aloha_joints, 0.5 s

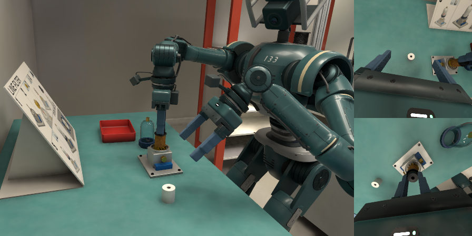R joints 99 -2 -94 64 -80 90 93, 496 67 122, 0 0 -100, -45 -90 0, 26. L joints 37 51 -19 126 -128 89 30, 495 259 151, 67 -15 -73, -22 -98 0, 110. Torso joints 352. Base. Camera 778 801 405, -39 -87 -30, -92 39 6
[0.641, 0.897, -0.330, 2.199, -2.241, 1.557, 0.518, 1.00, 1.730, -0.035, -1.636, 1.123, -1.401, 1.579, 1.615, 0.24, 0.352, 0.000, 0.000, 0.000]

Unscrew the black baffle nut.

[0.640, 0.897, -0.330, 2.198, -2.241, 1.557, 0.518, 1.00, 1.703, -0.035, -1.595, 1.118, -1.442, 1.606, 0.497, 0.00, 0.352, 0.000, 0.000, 0.000]
